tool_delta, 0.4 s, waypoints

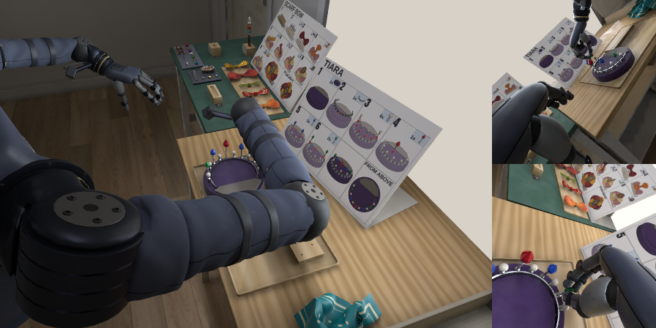R 26 644 792, 3 100 1, 28 -2 96, 3, tips 15 38 124, 24 55 126, 7 56 125, -10 40 64, -21 39 58. L -313 593 951, 34 94 -8, -91 35 22, 96, tips 15 12 123, 21 -106 124, 4 -106 125, -13 -107 122, -28 -104 102. Base. Camera 738, 0 66 75, 100 -1 0

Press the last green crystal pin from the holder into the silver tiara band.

R499501502500500500497t501509497i499496498m499494497r500500496l501500496 L500500500t500500500 B500500500
